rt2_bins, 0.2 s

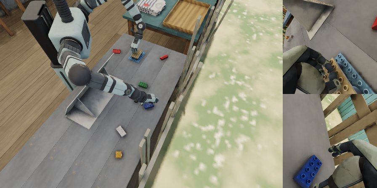R 514 -390 64, 0 0 -100, 97 23 0, 81, tips 13 -8 104, 20 87 105, 5 87 106, -8 34 55. L 430 90 44, 0 0 -100, 50 86 0, 0, tips 15 -31 90, 15 -48 92, 6 -35 60, -8 -34 55. Base. Camera 433 -856 945, 3 52 -86, 100 -5 1

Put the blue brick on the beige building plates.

0 128 128 127 128 128 128 0 128 128 128 128 128 128 128 128 128 128 128 128 128 128 128 128 128 128 253 128 128 128 128 128 128 128 128 129 128 128 128 128 128 128
